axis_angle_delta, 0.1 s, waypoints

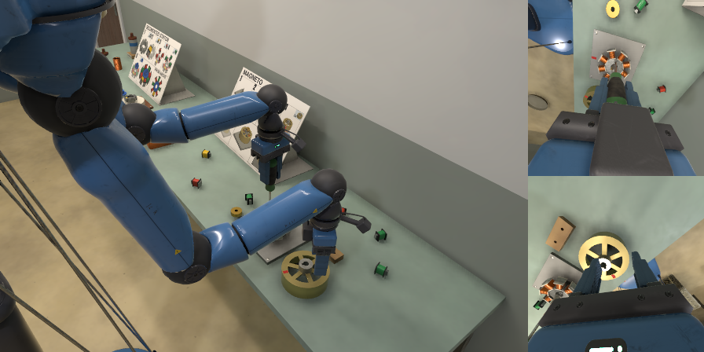R 474 -362 113, 0 -1 -100, -77 -63 1, 55. L 563 -131 206, 0 0 -100, 99 -16 0, 30. Base. Camera -109 -683 836, 62 53 -59, 65 -76 1

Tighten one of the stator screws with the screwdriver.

right position: 0.1 0.0 0.0; rotation: 0.56 0.12 -0.82 0.7
left position: 0.0 0.0 -0.2; gripper: 0.0
base: 0.0 0.0 0.0
